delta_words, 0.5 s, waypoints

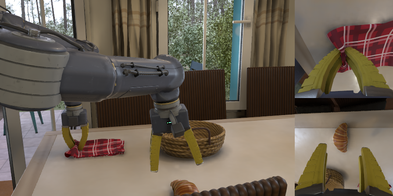R 68 341 703, 14 99 5, -99 14 -3, 91. L -284 444 1070, 1 100 1, 99 -1 13, 3. Camera 1225, 0 22 97, 100 2 0

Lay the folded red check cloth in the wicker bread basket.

R close 1 L right 81 up 168 away 3 tipaway 0 close 2
